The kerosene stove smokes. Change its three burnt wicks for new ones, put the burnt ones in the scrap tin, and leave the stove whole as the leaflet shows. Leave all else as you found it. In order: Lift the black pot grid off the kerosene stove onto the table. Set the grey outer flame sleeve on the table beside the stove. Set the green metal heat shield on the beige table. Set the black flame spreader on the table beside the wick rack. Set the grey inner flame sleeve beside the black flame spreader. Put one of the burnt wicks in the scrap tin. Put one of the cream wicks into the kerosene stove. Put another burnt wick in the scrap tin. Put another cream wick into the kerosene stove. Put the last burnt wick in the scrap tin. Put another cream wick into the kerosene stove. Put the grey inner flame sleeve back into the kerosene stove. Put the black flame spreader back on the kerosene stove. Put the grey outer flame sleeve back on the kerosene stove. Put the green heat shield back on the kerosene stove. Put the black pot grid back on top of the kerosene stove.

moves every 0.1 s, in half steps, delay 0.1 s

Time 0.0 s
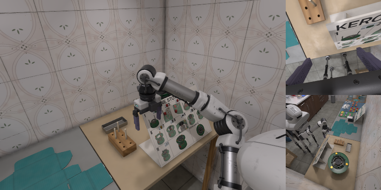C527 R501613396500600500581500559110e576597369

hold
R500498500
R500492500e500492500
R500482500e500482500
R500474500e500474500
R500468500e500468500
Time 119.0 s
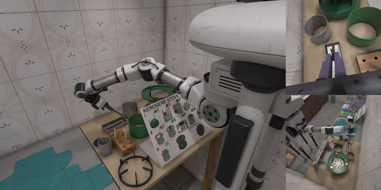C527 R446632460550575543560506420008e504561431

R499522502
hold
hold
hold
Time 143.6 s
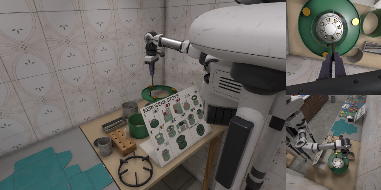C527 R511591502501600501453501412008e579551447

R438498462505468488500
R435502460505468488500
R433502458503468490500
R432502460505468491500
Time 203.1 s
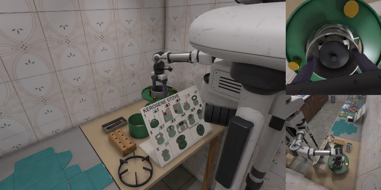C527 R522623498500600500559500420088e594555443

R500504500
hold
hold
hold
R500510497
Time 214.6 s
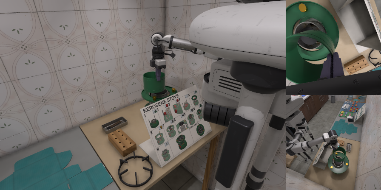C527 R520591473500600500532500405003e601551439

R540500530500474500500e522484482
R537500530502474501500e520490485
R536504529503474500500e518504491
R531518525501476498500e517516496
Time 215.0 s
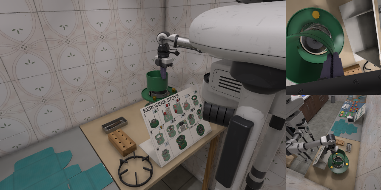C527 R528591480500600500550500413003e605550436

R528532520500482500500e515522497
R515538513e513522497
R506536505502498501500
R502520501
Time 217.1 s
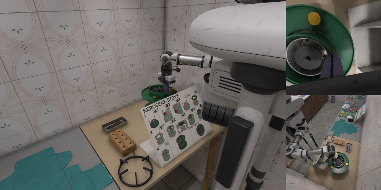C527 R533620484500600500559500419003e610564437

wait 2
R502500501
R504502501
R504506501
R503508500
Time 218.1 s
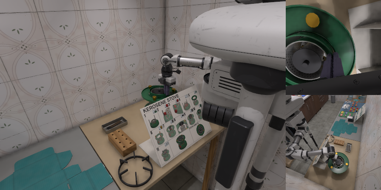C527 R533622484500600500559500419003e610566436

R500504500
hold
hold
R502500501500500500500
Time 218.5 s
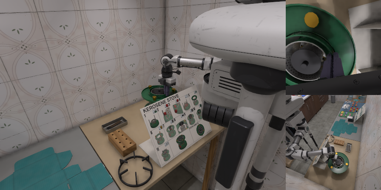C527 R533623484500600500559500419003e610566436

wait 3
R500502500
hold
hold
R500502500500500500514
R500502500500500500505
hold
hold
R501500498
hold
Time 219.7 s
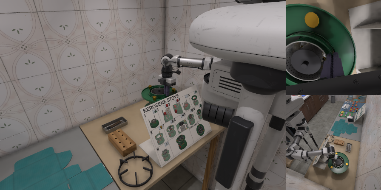C527 R533623484500600500559500419006e610566436

R500500500
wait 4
R500492500
R500482500
R500474500
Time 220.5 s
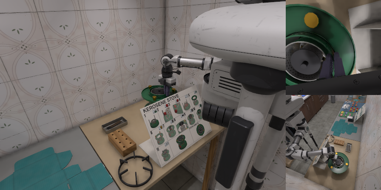C527 R533623484500600500559500419006e610566436

R500468500
R500466500
R500466500
R500468500
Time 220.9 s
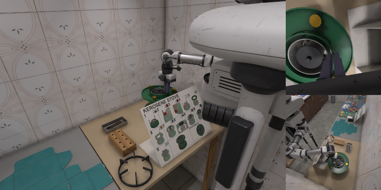C527 R533616484500600500559500419006e610563436

R502470501
R502474501
R499478502
hold
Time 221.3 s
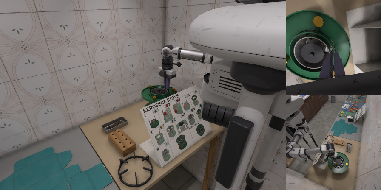C527 R534610484500600500559500419006e610560436

R500498500
hold
hold
R485502487500500500521
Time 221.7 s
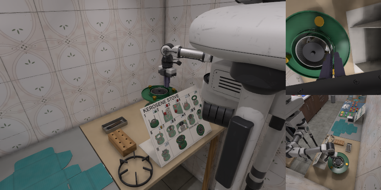C527 R533608484500600500559500419006e609559436

R468504473
R451504459
R438504449
R434506445
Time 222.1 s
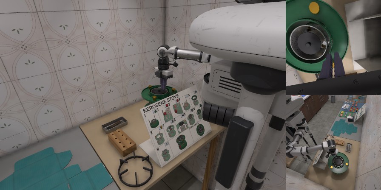C527 R525609478500600500559500419009e607559437

R434506445
R434508445
R432508444
R432506447
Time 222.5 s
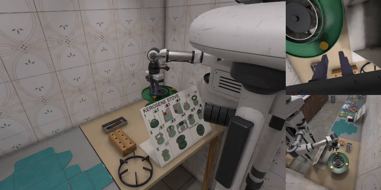C527 R511611466500600500559500419027e599557441

R432502447
R431504446
R429506444
R431506446
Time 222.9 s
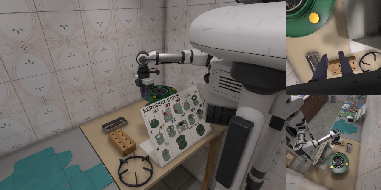C527 R496612454500600500559500419027e588556446

R432504444
R432506444e430504513
R431508446
R431506446
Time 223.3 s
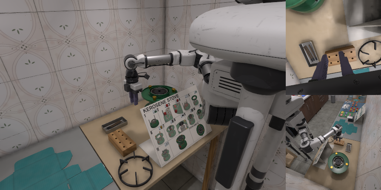C527 R481613442500600500559500419027e573556449

R429504444
R433506443
R437508441
R445510434
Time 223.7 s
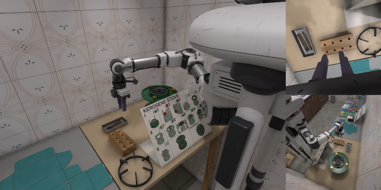C527 R466614430500600500559500419027e556555450

R456512428
R471516422
R485520418
R503520417
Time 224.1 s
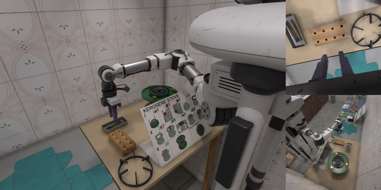C527 R457617414500600501559500419027e542555448

R518520419
R528518422
R532520423
R532520423
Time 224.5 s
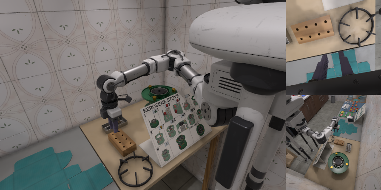C527 R461622396500600501559501419027e537556447

R532518420e469508493
R533518419
R534520424
R530518439
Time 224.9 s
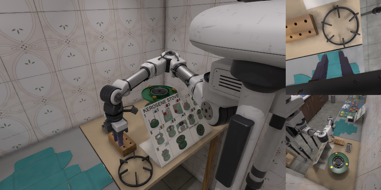C527 R468626379500600501559501419027e530556445

R521512452
R510506475
R504502493
hold
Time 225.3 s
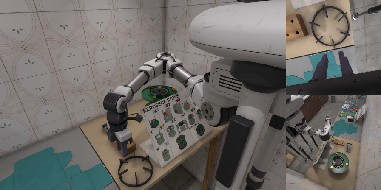C527 R472628371500600501559501419027e525557443

hold
Re501486496
R498500499e502454488
Re501432480
Re501426477
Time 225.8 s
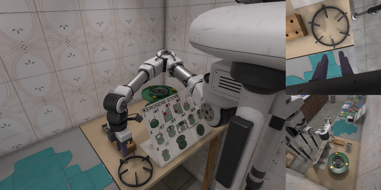C527 R472628371500600500559500419027e525552442

Re500428474
Re501430470
Re502434466
Re503448471
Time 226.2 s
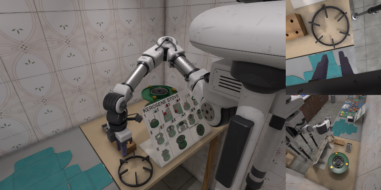C527 R472628371500600500559500419027e525537436

hold
hold
hold
R500514503e494522511
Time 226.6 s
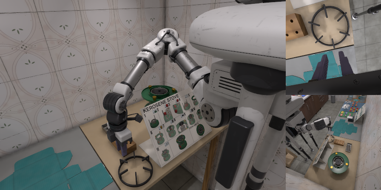C527 R472628371500600500559500419027e525530432

R500530503e489548522
R500546503e486574530
R502554501e485590531
R501558498e484588526
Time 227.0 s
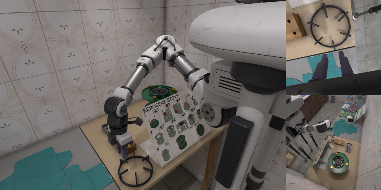C527 R472634371500600500559500419027e523540437

R500560500e484564513
R499560502
R500560500
R500560500
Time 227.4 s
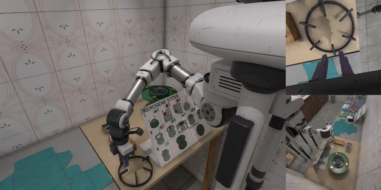C527 R472647371500600500559500419027e520554440

R499558502
R500548500
R500536500
R502518501
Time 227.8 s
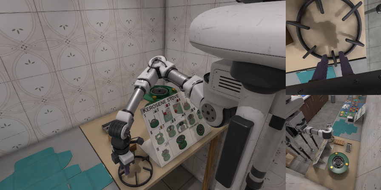C527 R472659371500600500559500419027e517562440

hold
R500500500
hold
R500500500500500500473
hold
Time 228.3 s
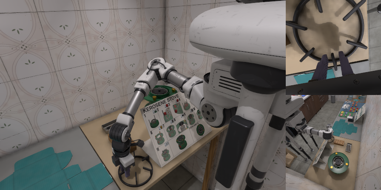C527 R472661371500600500559500419027e516563440

hold
hold
hold
hold
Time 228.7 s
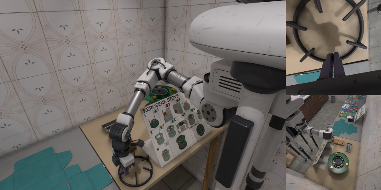C527 R472661371500600500559500419005e516563440

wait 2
R497484497
R493466496
R494446495
R497430495
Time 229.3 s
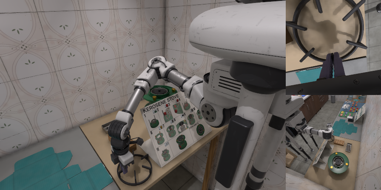C527 R471657371499600500559500419005e517561440

R495426496
R491428498
R483430504
R479434513
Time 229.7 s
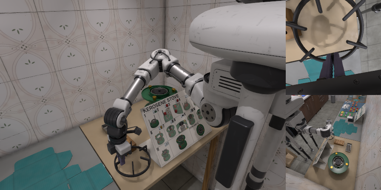C527 R470641370499600500559500419005e519552439

R474440525
R469446534
R467452543
R465458546
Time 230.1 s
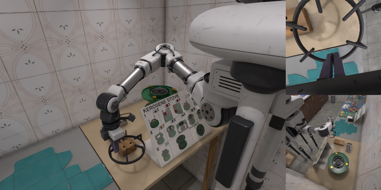C527 R464629376499600500559500419005e523547439

R465464549
R465466549
R464468550
R461466551
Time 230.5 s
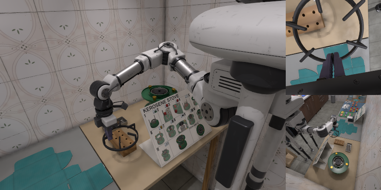C527 R456621387500600500559500420005e527545440

R460466552
R461464551
R462464552
R462464552
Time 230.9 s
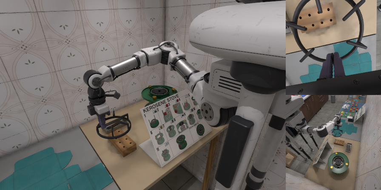C527 R447614398500600500559500420005e527544440

R462464552
R462464552
R464464553
R473466555
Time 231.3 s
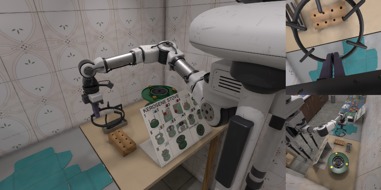C527 R439607410500600500559500420005e525544439

R490472559
R510476563
R529484563
R543492558
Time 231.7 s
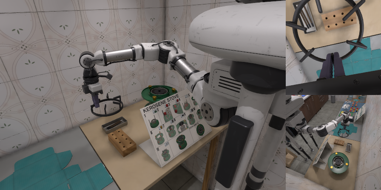C527 R438601423499600500559500420005e527543440

R551496552
R554498547
R554498547
R553498549
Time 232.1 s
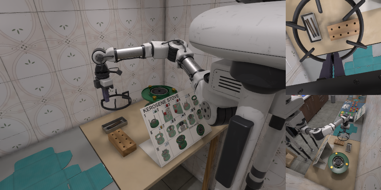C527 R450601434499600500559501419005e538543444

R553496549
R553496549
R554496547
R554496547
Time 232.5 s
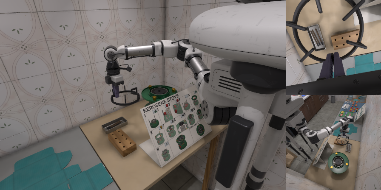C527 R461601445499600500559501420005e551543446

R553498549
R553500549
R553498549
R553496549
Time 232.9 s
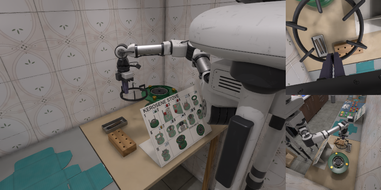C527 R473601455499600500559500420005e562544447

R553496549
R553498549
R554498547
R553496546
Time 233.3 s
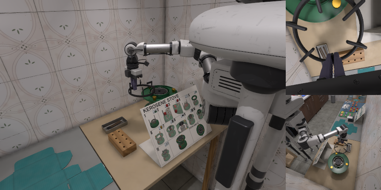C527 R484601466499600500559500420005e572545446

R553496546
R552498548
R555500550
R555498550
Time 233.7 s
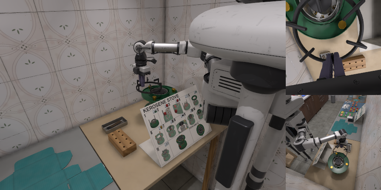C527 R496601476499600500559500420005e580546445

R556498548503500497500
R553502546
R547518544
R538534536
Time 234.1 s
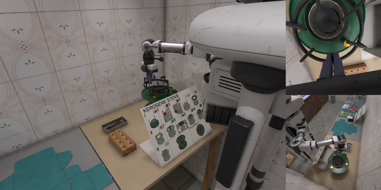C527 R507602486500600501559500420005e587548444

R525538523
R514532509
R503518500
hold
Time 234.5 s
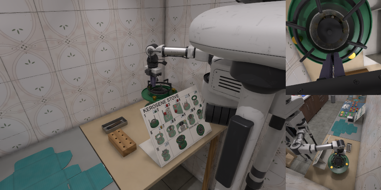C527 R512609490500600500559500420005e590552444

hold
hold
R501502498
R501506498
R501514498
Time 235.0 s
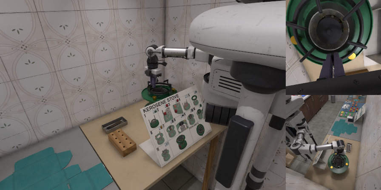C527 R512610490500600501559500420005e590553444

R501518498
R501520498
R501518498
R503514500
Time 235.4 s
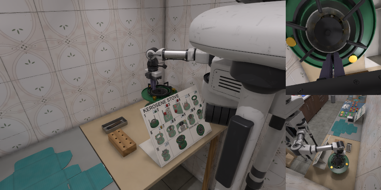C527 R512615490500600501559500420005e591554444

R502510501
hold
hold
hold
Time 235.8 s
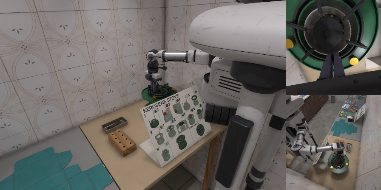C527 R512617490500600501559500420005e591556445

R500498500
R498500499
R498504499
R500504500
R500504500
R500504500
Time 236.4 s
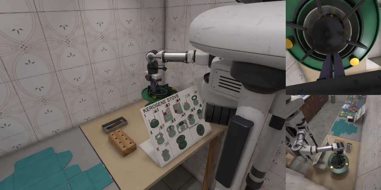C527 R512618490500600501559500420005e591556445

R500504500
R500502500
hold
hold
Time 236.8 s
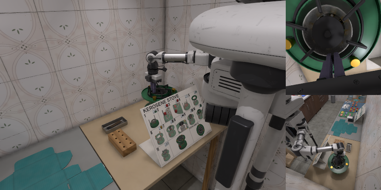C527 R512619490500600500559500420005e591557445

R500500500
hold
hold
R500502500500500500519
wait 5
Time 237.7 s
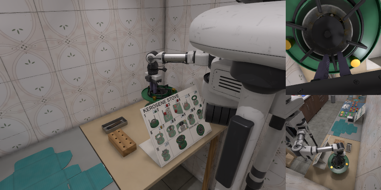C527 R512619490500600500559500420024e591557445

hold
hold
R500482500
R500462500
R500442500
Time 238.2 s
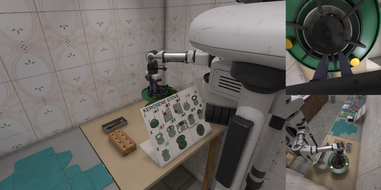C527 R512617490500600500559500420024e591556445

R498432499500500500540
R495426493500500500540
R493426486500500500540
R488426480500500500540
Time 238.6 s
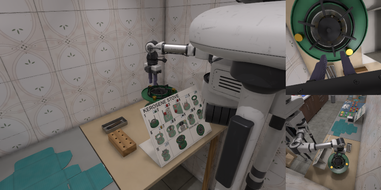C527 R511602489500600501559501420040e590550444

R485428475498500499540
R483428473498500499540
R482430475500500500534
R485442477
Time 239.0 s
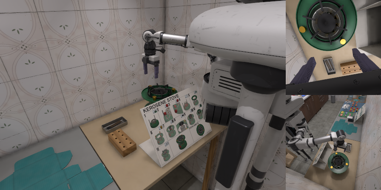C527 R508586484500600500559500420098e587542442

R490458484
R494476492
hold
hold
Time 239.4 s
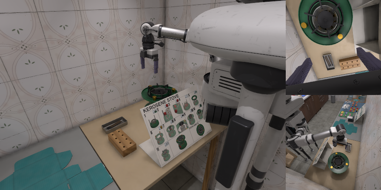C527 R506578481500600500559500420110e585537440

hold
hold
hold
hold
